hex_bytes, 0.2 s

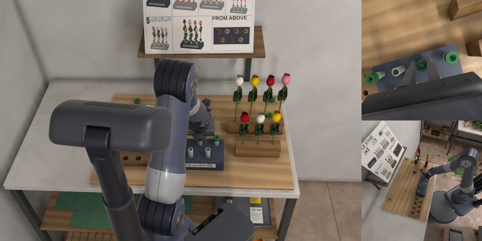R 19 1108 981, 2 93 38, 100 0 -6, 23. Base. Camera 2014, -3 72 69, 100 5 0

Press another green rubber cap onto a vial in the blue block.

8347FE78B800800800FF0800800800
